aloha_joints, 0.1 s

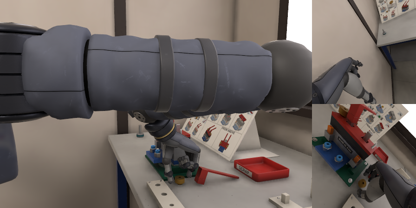R joints 90 49 -107 126 43 -84 105, 486 -194 21, 0 0 -100, 94 -35 0, 28, tips 14 19 124, 15 80 125, 7 44 72, -10 41 63, -22 40 57. L joints 6 64 32 122 70 -99 16, 419 443 186, 0 0 -100, -100 0 0, 72, tips 15 12 123, 16 -105 124, 6 -44 74, -10 -40 66, -21 -39 60. Torso joints 580. Base. Camera -73 -542 308, 79 60 -15, 60 -80 0
[0.096, 1.114, 0.550, 2.123, 1.215, -1.731, 0.282, 0.75, 0.015, 0.012, 0.123, 0.016, -0.105, 0.124, 0.006, -0.044, 0.074, -0.010, -0.040, 0.066, -0.021, -0.039, 0.060, 1.562, 0.855, -1.863, 2.192, 0.748, -1.465, 1.825, 0.29, 0.014, 0.019, 0.124, 0.015, 0.080, 0.125, 0.007, 0.044, 0.072, -0.010, 0.041, 0.063, -0.022, 0.040, 0.057, 0.580, 0.000, 0.000, 0.000]

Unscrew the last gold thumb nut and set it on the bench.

[0.100, 1.117, 0.549, 2.120, 1.219, -1.732, 0.282, 0.75, 0.015, 0.012, 0.123, 0.016, -0.106, 0.124, 0.006, -0.044, 0.074, -0.010, -0.040, 0.066, -0.021, -0.039, 0.060, 1.639, 0.854, -1.835, 2.207, 0.840, -1.496, 1.798, 0.25, 0.014, 0.020, 0.124, 0.014, 0.075, 0.125, 0.006, 0.044, 0.074, -0.010, 0.041, 0.064, -0.021, 0.040, 0.058, 0.579, 0.000, 0.000, 0.000]
